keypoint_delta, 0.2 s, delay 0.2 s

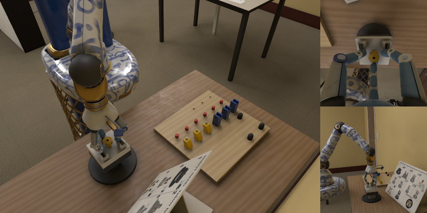R -166 567 431, 0 100 1, -98 0 -19, 39, tips 0 -28 147, 24 14 146, -23 14 146. Base. Camera 704, -1 71 71, 100 2 0

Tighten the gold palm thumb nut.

R500500501468499546532500451t500500500i500500500m499500500 B500500500
